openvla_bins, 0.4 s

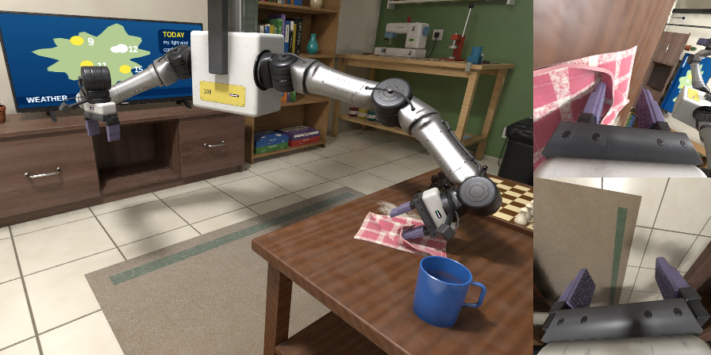R -522 -139 1123, -4 93 37, -84 -23 49, 94. L 320 109 830, -77 40 50, -45 -89 1, 49. Camera 437, 4 -93 -37

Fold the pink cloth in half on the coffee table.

128 128 128 128 128 128 255 128 127 132 134 128 129 133
